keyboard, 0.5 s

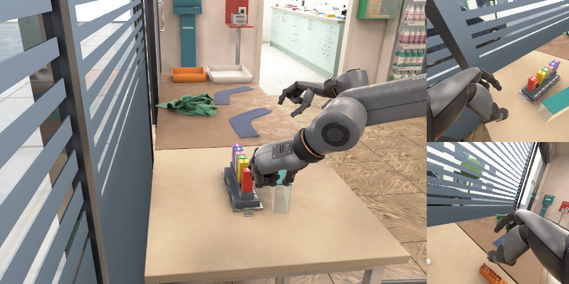R 254 373 1140, -60 80 3, -49 -40 77, 28, tips 17 16 123, 26 77 125, 6 44 75, -13 40 67. L 126 380 667, 8 90 42, 99 -1 -16, 28, tips 17 -16 123, 26 -77 125, 6 -44 75, -13 -40 66. Base. Camera 552, 0 40 92, 100 -1 0

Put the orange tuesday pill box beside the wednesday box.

R> d28 f32 w35 k14 e15 l3
